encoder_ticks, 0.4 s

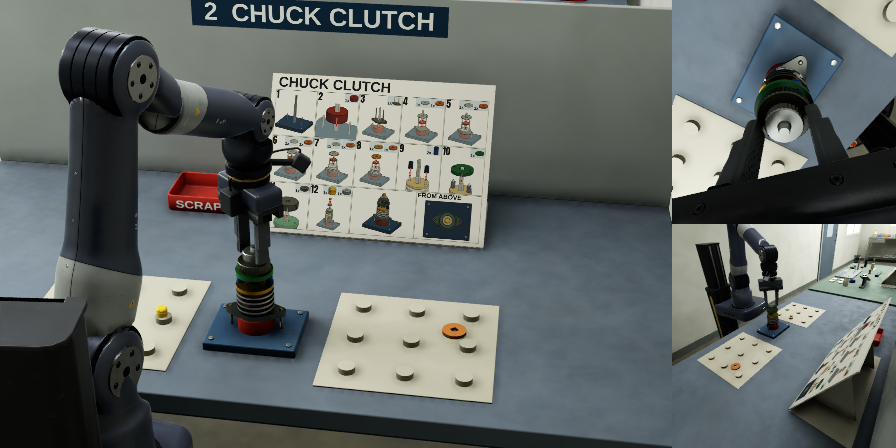R joints 24 20 94 0 65 24, 419 -163 155, 0 0 -100, -75 -66 0, 41. Torso joints 491. Base. Camera -1091 -385 1012, 88 5 -47, 6 -100 0
2326,2280,3118,2046,2791,2326,41,491,0,0,2048

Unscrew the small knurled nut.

2328,2282,3116,2049,2793,2908,41,491,0,0,2048
